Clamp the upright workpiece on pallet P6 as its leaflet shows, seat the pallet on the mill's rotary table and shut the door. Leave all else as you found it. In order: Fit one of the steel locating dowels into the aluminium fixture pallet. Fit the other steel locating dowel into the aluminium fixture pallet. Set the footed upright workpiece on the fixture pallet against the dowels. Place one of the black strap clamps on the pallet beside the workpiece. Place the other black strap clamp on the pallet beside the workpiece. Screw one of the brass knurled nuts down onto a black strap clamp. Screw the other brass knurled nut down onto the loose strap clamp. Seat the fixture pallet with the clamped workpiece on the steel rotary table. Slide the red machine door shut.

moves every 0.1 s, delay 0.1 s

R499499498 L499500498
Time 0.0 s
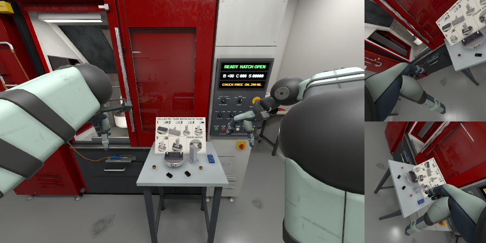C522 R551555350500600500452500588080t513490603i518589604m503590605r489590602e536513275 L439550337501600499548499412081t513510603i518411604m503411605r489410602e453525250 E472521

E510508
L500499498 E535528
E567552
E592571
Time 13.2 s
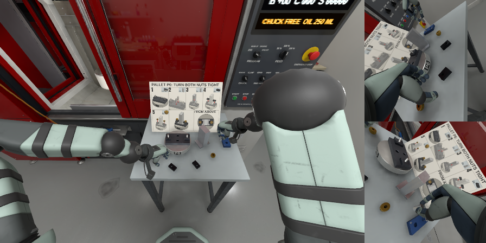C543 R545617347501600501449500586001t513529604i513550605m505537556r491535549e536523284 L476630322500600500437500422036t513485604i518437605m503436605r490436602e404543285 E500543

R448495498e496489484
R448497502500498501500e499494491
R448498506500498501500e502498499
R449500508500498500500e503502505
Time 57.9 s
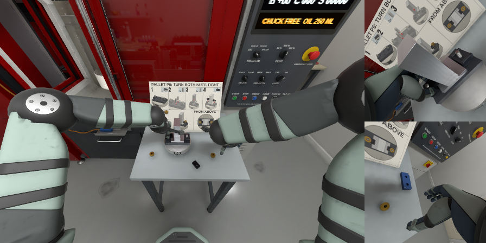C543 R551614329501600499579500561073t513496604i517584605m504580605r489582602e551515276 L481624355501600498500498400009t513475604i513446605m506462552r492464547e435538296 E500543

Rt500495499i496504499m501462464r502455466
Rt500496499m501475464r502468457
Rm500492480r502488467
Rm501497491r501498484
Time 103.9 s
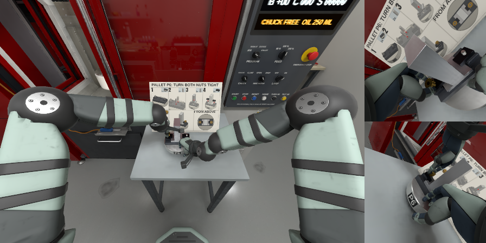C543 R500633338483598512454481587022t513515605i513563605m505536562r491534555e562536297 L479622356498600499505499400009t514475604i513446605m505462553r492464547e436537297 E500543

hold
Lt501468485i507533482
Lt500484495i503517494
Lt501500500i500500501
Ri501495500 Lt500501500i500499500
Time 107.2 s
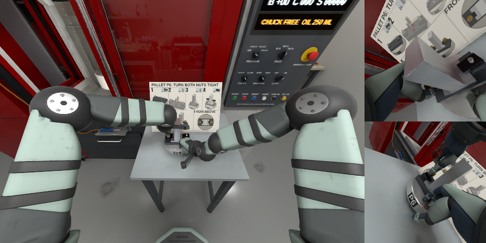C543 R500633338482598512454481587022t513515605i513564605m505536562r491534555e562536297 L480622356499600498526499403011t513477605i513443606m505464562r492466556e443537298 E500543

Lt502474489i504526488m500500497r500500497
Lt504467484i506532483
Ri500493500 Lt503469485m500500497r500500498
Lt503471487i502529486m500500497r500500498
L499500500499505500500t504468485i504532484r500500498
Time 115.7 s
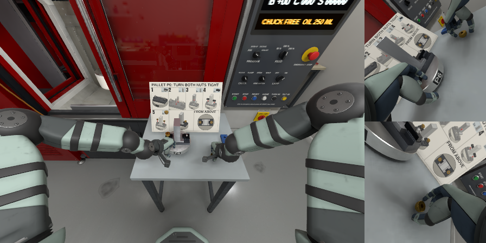C543 R540642337501600500500500600025t513513605i513566605m505536562r491534555e569533294 L486633337515599509455515412025t513487604i512435605m505463562r492466555e413547294 E500543

Li501498501
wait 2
Li501497501
hold
R501500501 Li501496501
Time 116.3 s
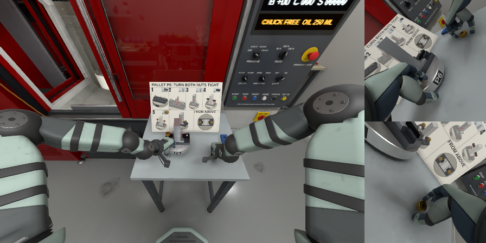C543 R540642337502600500500500600025t513513605i513566605m505536562r491534555e569534294 L486633338515598510455516412025t513487604i513436605m505463562r492466555e412548295 E500543

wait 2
R501500500
Li500495501
Rt500503499i500499500
Rt500506499i500495500
Rt500506500
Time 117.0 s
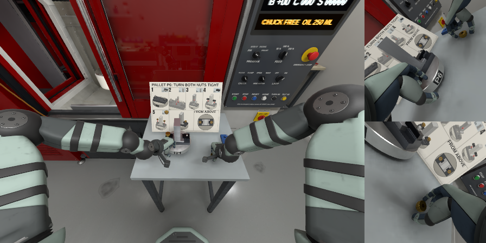C543 R540642338502600500500500600023t513514604i513565605m505536562r491534555e570534295 L486633338515598510455516412025t513487604i513436605m505463562r492466555e413548295 E500543

Ri500496500 Li500494501
Rt500503500i500496500
Rt500504500i500496500
Rt500504500i500496500 Li500494501
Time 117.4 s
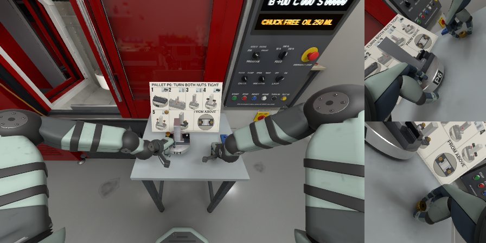C543 R540642338501600500500500600016t513520604i513560605m505536562r491534555e570534295 L486633338515598510455516412025t513487604i512435605m505463562r492466555e412548295 E500543

Rt500504500i500496500
Rt500502500i500496500
Rt500503499i500498499 Li501494501
Rt500508498i501493498m500500499r500500499 L500508499
Rt501514496i502488496m500500497r500500497
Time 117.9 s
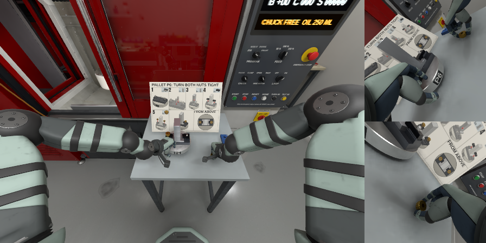C543 R540642338502600500500500600012t513522605i513557605m505536562r491534555e569534295 L486633338515598510455516412026t513487604i513434606m505463562r492466555e412548295 E500543

Rt501515496i502486496
Rm500500497 Li500496500
Ri501485496m500500497r500500498
Rt502514496i502485496r500500498 Li500497500
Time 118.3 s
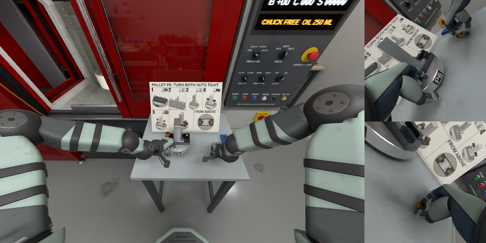C543 R540642338501600500500500600009t513524604i513556605m505537559r491534552e569534295 L486633338515598510455516412026t513487604i513433606m505463562r492466555e412548295 E500543

Rt501515495m500500497r500500498
R501499500i503485495r500500498 Li500498500
R501495500t501516495i502485495m500500497r500501498 L500509498
R500489500r500501498 L499510497
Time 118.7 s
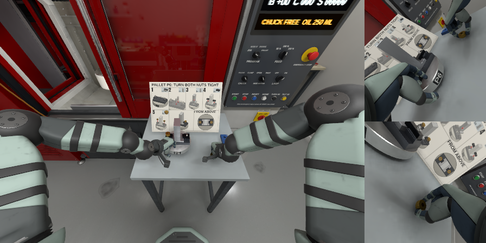C543 R540642337501600500500500600009t513524604i514555605m505537556r491534550e569534294 L486633338515598510455516412026t513487604i513433606m505463562r492466555e412548295 E500543

R500482500 L498512497
R500475501t502515495m500501499r500501498 L498512497i500499500
R498468502 L498512497
R494464504 Li500501501
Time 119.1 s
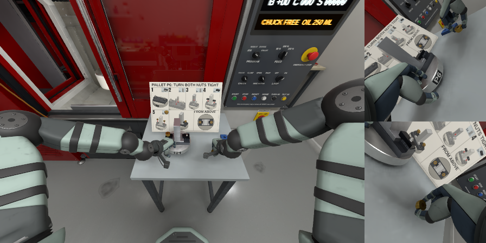C543 R540634338501600500500500600009t513524604i513555605m505537553r491535548e570529290 L486634337516598511455517412027t513487604i513431605m505463562r492466555e412549295 E500543

R487460508 Li500502501
R479459513 Li500503501
R470464518 Li500504501
R463473522
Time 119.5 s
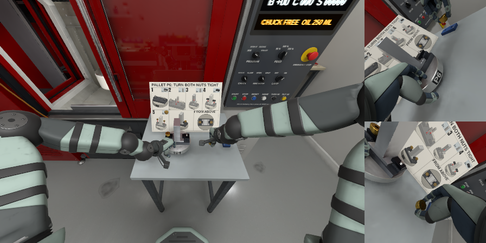C543 R533617342501600500500500600009t513524604i513555605m505537553r491536547e567520282 L486634337516598511455517412027t513487604i512431605m505463562r492466555e411549295 E500543

R461485524 Li501505500
R462495524 Li501505500
R467502521
R473504517 Li501506500
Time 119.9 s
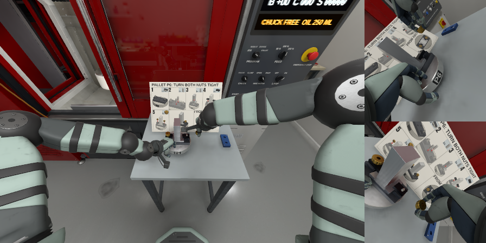C543 R518612351502600499500501600009t513524604i513555605m505537553r491536547e555520284 L486634337516598511455517412027t513487604i513432605m505463562r492466555e412549295 E500543

R479507512500499500500
R486509508 Li500506500
R492508505
R497505503 Li500507500
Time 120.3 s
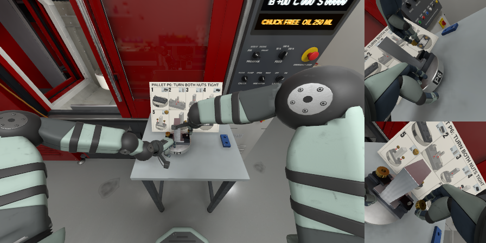C543 R510615355502600499499501600009t513524604i513555605m505538553r491536547e546525288 L486634337516598511455517412027t513487604i513432605m505463562r492466555e412549294 E500543

R499503501
Li500508500
R501500500
hold
Li501509500
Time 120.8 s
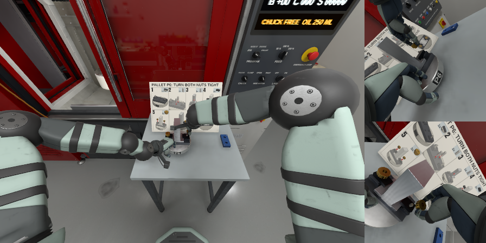C543 R509616356502600499499501600009t513524604i513555605m505537553r491536547e545526289 L486634337516598511455517412027t513487604i512433605m505463562r492466555e412549294 E500543

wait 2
R499500500 Li501509500
R497502500
R496503499501500500500 Li501510500
R496503499501500501500
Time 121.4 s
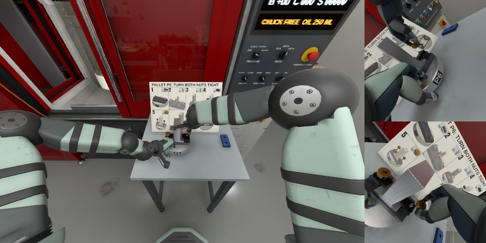C543 R508617356502600499499501600009t513524604i513555605m505537553r491536547e545526289 L486634337516598511455517412026t513487604i513433606m505463562r492466555e412549294 E500543

R496503499t503515496m500500499r500501500
R497504499 Li500510499
R498505500
R499505500
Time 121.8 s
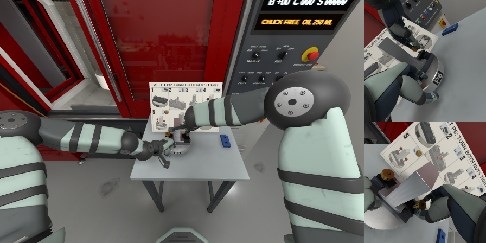C543 R507618356501600500499500600009t514524604i513555605m505538553r491536547e544527290 L486634338516598511455517412026t513487604i513433606m505463562r492466555e412549294 E500543

R500505500 Li501510499
R501504500 Li501510499
hold
R500501499 Li501510499
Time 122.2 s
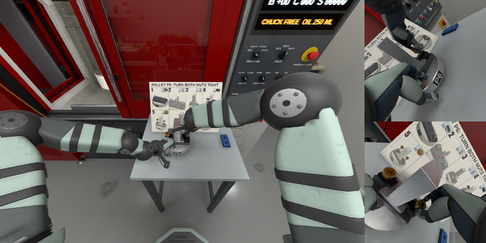C543 R506620356501600500499500600009t514524604i513555605m505537552r491536547e543528291 L486634337516598511455517412026t513487604i512434605m505463562r492466555e411549294 E500543

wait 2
Rt500508498i501492498 L497513496
R500501499500500501500t500499500i500499500 L497514496
R500500499500500505500i500501500 L497515496i501510499
R500500499500500508500t500499500 L497516496
R501500500499500510500t500499500e523504505
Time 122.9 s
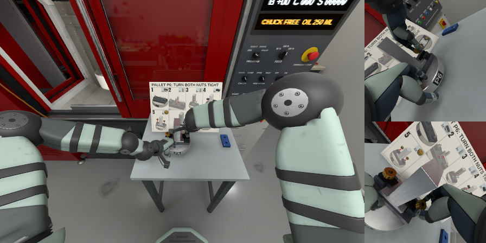C543 R506620355498600500499500600012t514523604i513558605m505537552r491536547e545528291 L486634338516598511455518412026t513487604i513434605m505463562r492466555e412549295 E500543

R501500500499500510500t500498500i501500500
R500500500499500507500t500495500i500503500m500500501
Rt499493500i500506500m500499505r500499504
Rt499494500i500506499m500499507 Li501509500
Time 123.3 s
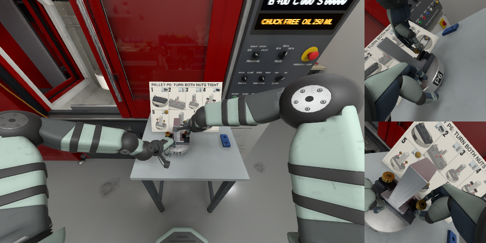C543 R506620355486599499500501600014t514521604i513560606m505537552r491536547e552529292 L486634338516598512455518412025t513487604i512435605m505463562r492466555e411549295 E500543

Ri500503500m500499507r500499504
Ri499500500m500500505r500499504
Ri500499500r500499504 Li501510500
Ri500499500m500500502
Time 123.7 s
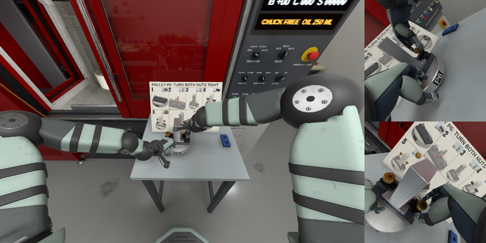C543 R506620355485599499499501600022t513516604i513565605m505536560r491535552e553529293 L486634338517598512455518412026t513487604i513434605m505463562r492466555e412549295 E500543

R500501501m500500501
Rr500499501
hold
hold
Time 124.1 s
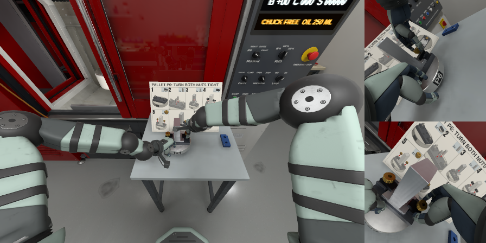C543 R506620356485599499499501600022t513516604i513564605m505536562r491534555e553529293 L486633338517598512455518412026t513487604i513435605m505463562r492466555e411549295 E500543

R500500496
R501500492
R505500491
R509500492
R509500491i500495500
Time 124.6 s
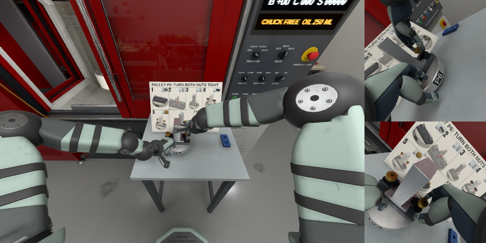C543 R506620353485599499499501600024t513516604i513568605m505536562r491533555e554528292 L486633338517598512455518412026t513487604i513435605m505463562r492466555e412549295 E500543

R506500488i500493500
R501501485i500491499 Li500508499
R494501484i501490499 L497516495
R486501489500499500500i502490499
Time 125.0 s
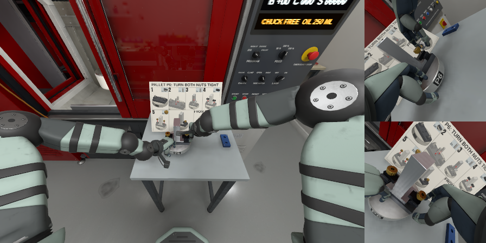C543 R509620349485599500500500600024t513515604i511569605m505536562r491533555e555526290 L486633338517598512455518412025t513487604i513435605m505463562r492466555e411549294 E500543

R481500496i502493500 Li501508500
R481501505
R487502513i501501501
R497503516i501504501 Li502509500
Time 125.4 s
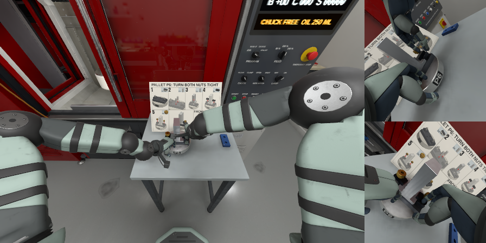C543 R503619347485599500499500600018t513515604i513556604m505536562r491533555e551526290 L486634338516598512455518412026t513487604i512434605m505463562r492466555e411549295 E500543

R505503516i500507501
R511502512i499508501 Li501510500
R514501509i499509500
R517501503i498508500
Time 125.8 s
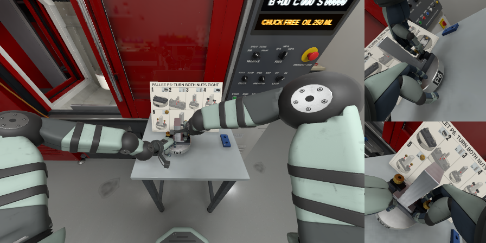C543 R503620352485599499498500600019t513516604i515558605m505536562r491533555e551528292 L486634338517598512455518412026t513487604i513434605m505463562r492466555e412549295 E500543

R517501497i498504500
R513500491i498499500
R507500488i498496500
R500501486i499494499
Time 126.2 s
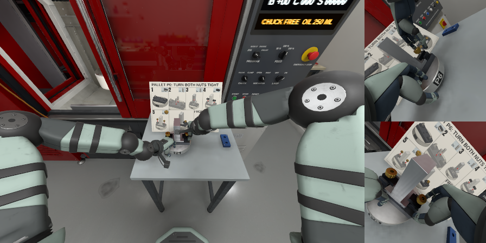C543 R508620351485599500499500600025t513515604i513570606m505536562r491533555e555527291 L486633338517598512455518412025t513487604i513435606m505463562r492466555e411549295 E500543

R494501486i500493499
R487500490i502492500
R481500496i502492500 Li501508499
R479500504i502494500
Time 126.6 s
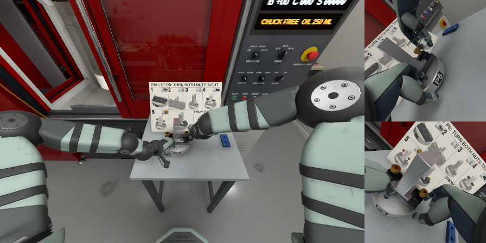C543 R508620347486599500500500600023t513515604i511566605m505536562r491533555e554525290 L485633338516598512455518412025t513487604i512435606m505463562r492466555e411549295 E500543

R483502513 Li502508499
R494503517i501504501
R503503516i500506501
R511502513i499508501
